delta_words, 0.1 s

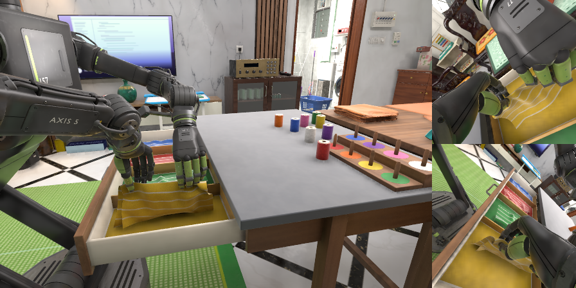R -213 293 533, 0 100 0, -18 0 98, 0, tips 16 42 122, 21 57 125, 4 56 124, -12 53 122, -28 55 109. L -88 297 557, 1 100 0, -18 0 98, 0, tips 16 -42 122, 21 -56 125, 4 -55 124, -13 -52 122, -28 -54 109. Base. Camera 1041, -1 33 94, 100 2 0

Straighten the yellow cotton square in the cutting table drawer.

R left 3 up 15 away 16 tipaway 0t501507498i499495499m500498499r500500500l500500500 L left 2 up 16 away 16 tipaway 0t501494498i499506498m500500500r500500500l500500500 B500500500
